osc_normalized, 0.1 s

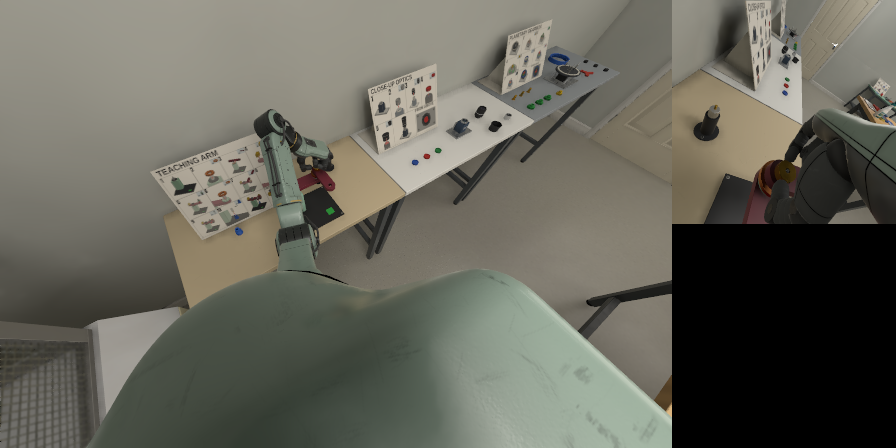R 635 -319 189, 0 0 -100, -26 -96 0, 17, tips 23 32 129, 23 82 131, 8 53 76, -13 51 68. Base. Head -34 60. Camera 85 -38 830, 41 -28 -87, -56 -83 0

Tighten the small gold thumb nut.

[0.000, 0.000, 0.000, 0.000, 0.000, 0.216, 0.72, 0.000, 0.000, 0.000, 0.000, 0.000, 0.000, 0.000, 0.000, 0.000, 0.000, 0.000, 0.000, 0.000, 0.000, 0.000, 0.000, 0.000]
